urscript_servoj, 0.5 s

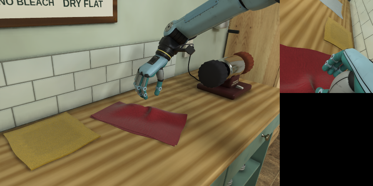R joints 65 41 14 80 31 63 -104, 672 -528 978, 0 0 -100, 82 57 0, 38, tips 15 21 124, 21 73 125, 4 73 126, -12 74 122, -27 76 110. Torso joints 583. Camera 710 195 1285, 0 -92 -39, -100 -2 3
servoj([1.1431, 0.7131, 0.2484, 1.3972, 0.5466, 1.1006, -1.8235])
rq_move(155)
set_thumb([0.015, 0.021, 0.124])
set_index([0.021, 0.073, 0.125])
set_middle([0.004, 0.073, 0.126])
set_ring([-0.012, 0.074, 0.122])
set_little([-0.027, 0.076, 0.110])
set_torso([0.583])

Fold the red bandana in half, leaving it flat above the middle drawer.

servoj([1.1347, 0.6826, 0.2247, 1.4685, 0.6087, 0.9641, -1.7251])
rq_move(118)
set_thumb([0.015, 0.012, 0.124])
set_index([0.021, 0.081, 0.125])
set_middle([0.004, 0.082, 0.126])
set_ring([-0.012, 0.082, 0.122])
set_little([-0.027, 0.084, 0.110])
